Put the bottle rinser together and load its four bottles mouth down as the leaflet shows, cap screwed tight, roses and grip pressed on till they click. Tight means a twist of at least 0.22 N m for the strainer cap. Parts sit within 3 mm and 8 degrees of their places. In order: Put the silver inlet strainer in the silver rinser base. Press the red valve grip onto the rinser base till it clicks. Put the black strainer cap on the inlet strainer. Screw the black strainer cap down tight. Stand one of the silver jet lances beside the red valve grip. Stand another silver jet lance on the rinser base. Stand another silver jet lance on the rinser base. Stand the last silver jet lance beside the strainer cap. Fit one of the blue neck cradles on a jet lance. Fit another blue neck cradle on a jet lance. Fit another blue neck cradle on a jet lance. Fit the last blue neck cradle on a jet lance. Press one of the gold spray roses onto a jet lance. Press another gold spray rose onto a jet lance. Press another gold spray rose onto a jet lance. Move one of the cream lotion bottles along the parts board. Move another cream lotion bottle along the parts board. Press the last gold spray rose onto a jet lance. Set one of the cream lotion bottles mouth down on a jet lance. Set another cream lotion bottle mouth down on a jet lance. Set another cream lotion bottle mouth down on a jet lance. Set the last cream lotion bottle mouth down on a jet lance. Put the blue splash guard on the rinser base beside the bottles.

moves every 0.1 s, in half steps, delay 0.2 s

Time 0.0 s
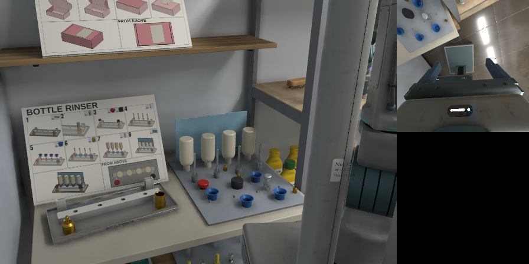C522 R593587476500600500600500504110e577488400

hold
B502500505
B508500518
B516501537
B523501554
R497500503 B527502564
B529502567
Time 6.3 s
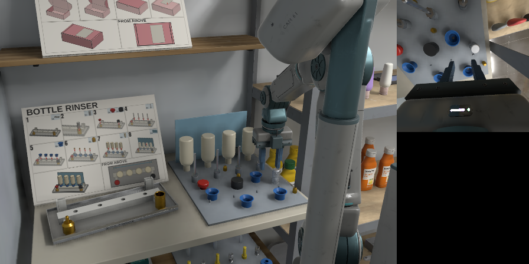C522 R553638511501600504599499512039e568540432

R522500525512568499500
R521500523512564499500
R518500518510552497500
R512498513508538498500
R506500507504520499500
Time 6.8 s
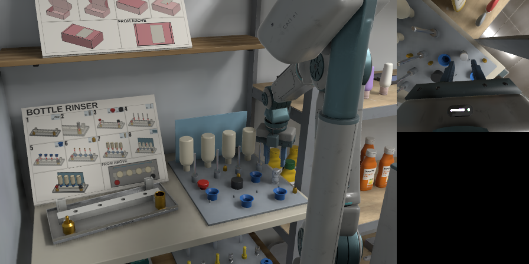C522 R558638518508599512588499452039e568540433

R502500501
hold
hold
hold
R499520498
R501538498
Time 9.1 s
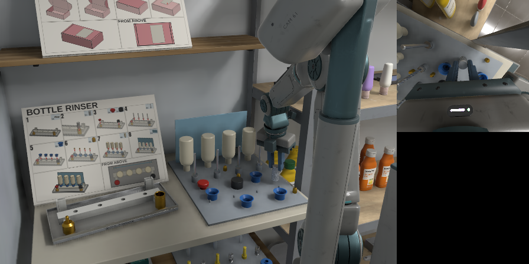C522 R559641518511598513578500437022e567540436

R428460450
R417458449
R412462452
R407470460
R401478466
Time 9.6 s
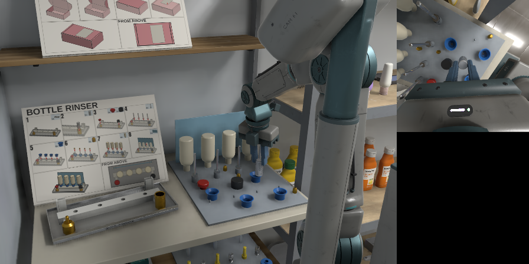C522 R542630507511598514578500437022e566539424

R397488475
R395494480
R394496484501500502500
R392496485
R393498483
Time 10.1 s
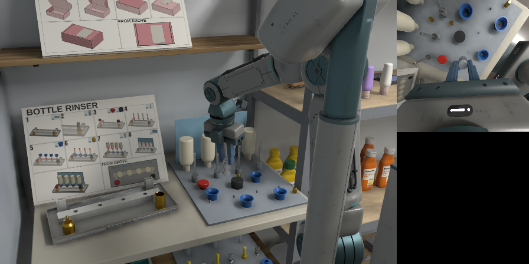C522 R515626499511598513578499437022e562539426

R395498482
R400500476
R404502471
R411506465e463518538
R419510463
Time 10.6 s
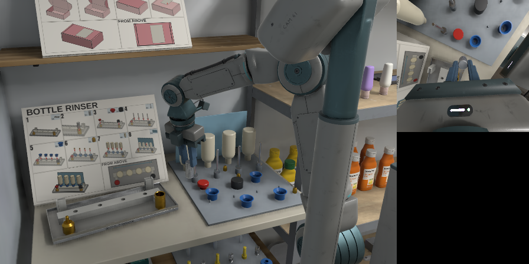C522 R488626493511598513578500437022e553542438

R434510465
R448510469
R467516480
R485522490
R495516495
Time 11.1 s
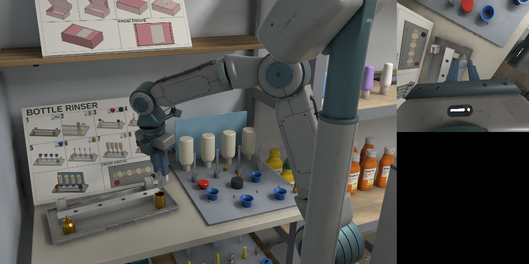C522 R470628484511598514578500437022e543547445

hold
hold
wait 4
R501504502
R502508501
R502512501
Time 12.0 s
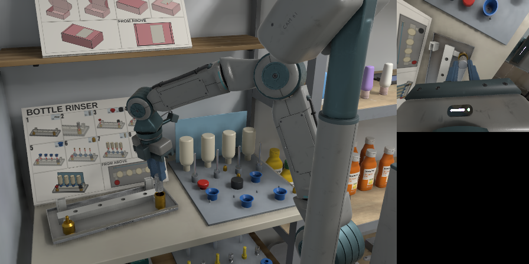C522 R469631483511599513578500437022e542547446

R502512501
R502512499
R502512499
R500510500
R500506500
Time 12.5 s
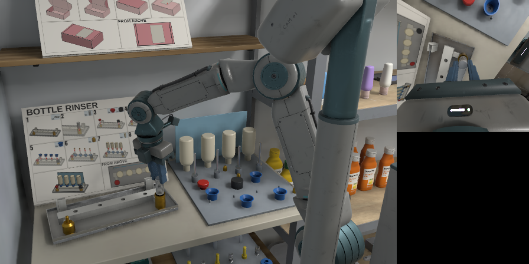C522 R469634483511599513578500437022e541548446

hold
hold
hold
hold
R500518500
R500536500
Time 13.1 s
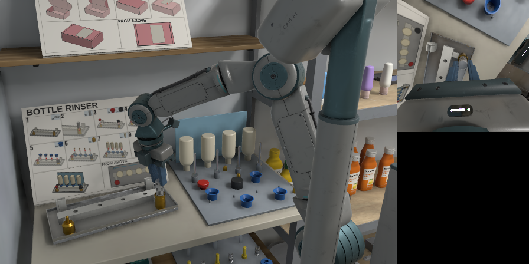C522 R469635483511599514578500437022e541548447

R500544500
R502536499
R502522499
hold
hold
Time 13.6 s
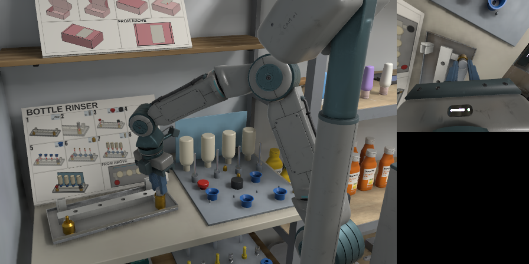C522 R469643483511599514578500437022e539549449

hold
R501500498500500500518
hold
hold
hold
hold
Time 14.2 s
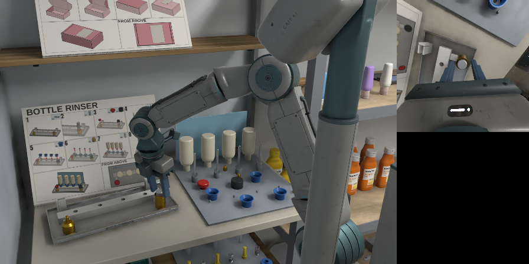C522 R470644483510599514578500437040e539549449

hold
R502482501500500500514
R506466507500498500500
R519470515499492502500
R533486528495484504500
R553494547493476504500
R569498561491468505500
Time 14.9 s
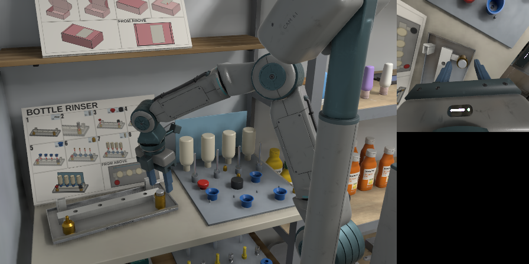C522 R471639485510599514579501439054e541548447

R577502567488464503500
R577508567488464503500e546500524
R575516566488464503500
R571524561488466503500
R555526547490474503500
